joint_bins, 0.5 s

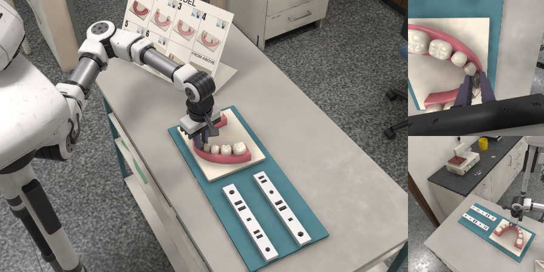R joints -36 95 83 124 82 93 7, 594 -173 70, 0 0 -100, -100 10 0, 16. Torso joints 634. Base. Camera -6 -826 1121, 45 48 -76, 72 -70 -1

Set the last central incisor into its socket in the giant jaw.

128 129 127 128 127 129 128 64 128 128 128 128
